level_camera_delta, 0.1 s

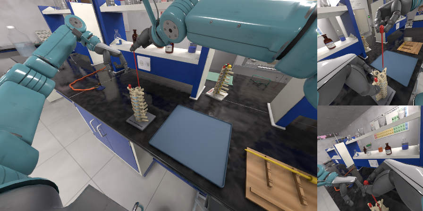R -90 87 450, -83 50 27, 31 0 95, 2, tips 15 33 124, 16 57 125, 6 45 63. L -187 200 486, 25 88 -40, -85 0 -52, 29, tips 15 -16 125, 15 -77 126, 7 -43 74. Base. Head 23 40. Camera 527, 0 64 77, 100 0 0

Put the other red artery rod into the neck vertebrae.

R500502501499500500498t501511497i502490497m500500500 L500500500500500500501t500500500i500500500m500500499 B500500500
